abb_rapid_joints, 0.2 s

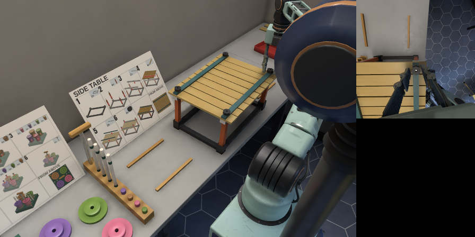R joints 89 65 76 54 -62 94 35, 324 -566 228, 0 0 -100, -96 -30 0, 34. Torso joints 345. Base. Camera -75 485 880, 49 -55 -67, -75 -67 0
MoveAbsJ [89.2,64.9,76.1,53.5,-61.9,94.3,35.1], vmax, fine, tool0;
g_MoveTo 34.3;
Set_torso [345.1];
Set_base [0.0,0.0,0.0];

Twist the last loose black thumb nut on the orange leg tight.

MoveAbsJ [89.4,65.8,78.0,53.3,-63.6,95.2,8.9], vmax, fine, tool0;
Set_base [0.1,-0.2,0.0];
